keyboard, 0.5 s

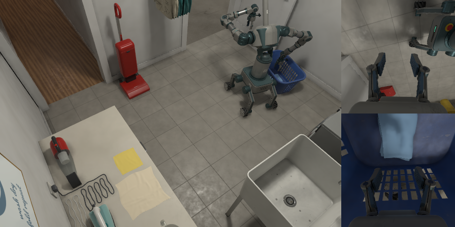R 1352 2094 2300, 0 100 -1, 30 -1 -95, 70. L 887 1571 2408, 1 100 0, 31 -1 -95, 55. Base. Camera 2310, 0 80 60, 100 0 0

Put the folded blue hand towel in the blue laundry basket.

R> d10 f105 s12
